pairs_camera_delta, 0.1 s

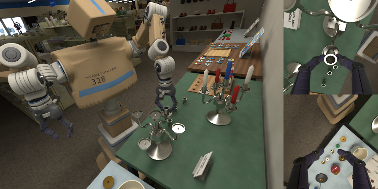R -310 159 532, 13 84 53, 99 -11 -6, 36, tips 0 -27 146, 0 26 146. L 127 75 705, 13 84 52, -94 -7 34, 24, tips 0 20 146, 0 -20 146. Base. Camera 637, -12 -84 -53

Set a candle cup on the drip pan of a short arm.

R: position x=+0 y=+0 z=+0 index index_x=+0 index_y=+1 index_z=+0 | L: position x=+0 y=+1 z=+0 rotation rx=-0.1 ry=-0.1 rz=-0.1 grip=+3 thumb thumb_x=+0 thumb_y=+3 thumb_z=+0 index index_x=+0 index_y=-2 index_z=+0 | base forward=+0 left=+0 turn_left=+0.0
